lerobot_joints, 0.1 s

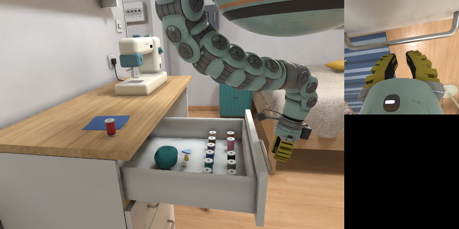R joints 121 7 23 13 48 -32 -147, -33 -146 635, 23 1 -97, 0 -100 -1, 21. Torso joints 541. Camera 129 534 1002, 24 -91 -33, -97 -23 -7
{"j1.pos": 121.2, "j2.pos": 7.5, "j3.pos": 22.6, "j4.pos": 13.0, "j5.pos": 48.1, "j6.pos": -31.8, "j7.pos": -147.3, "grip.pos": 25, "t1.pos": 541.4}

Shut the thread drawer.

{"j1.pos": 122.1, "j2.pos": 7.5, "j3.pos": 22.1, "j4.pos": 13.2, "j5.pos": 47.1, "j6.pos": -31.9, "j7.pos": -147.3, "grip.pos": 23, "t1.pos": 536.9}
